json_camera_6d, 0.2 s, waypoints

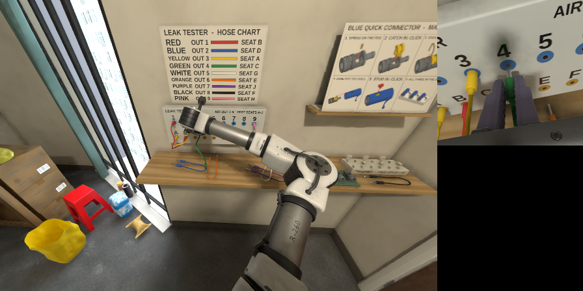R -77 -98 692, 5 -5 100, 100 3 -5, 12. Base. Camera 1364, 0 -84 -54
{"arm": {"position": [-0.077, -0.098, 0.692], "rotation": [0.029, -0.998, -0.053, 0.998, 0.031, -0.050], "gripper": 0.012}, "base": [0.000, 0.000, 0.000]}

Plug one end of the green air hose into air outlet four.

{"arm": {"position": [-0.077, -0.106, 0.704], "rotation": [0.023, -0.999, -0.045, 0.999, 0.025, -0.041], "gripper": 0.000}, "base": [0.000, 0.000, 0.000]}
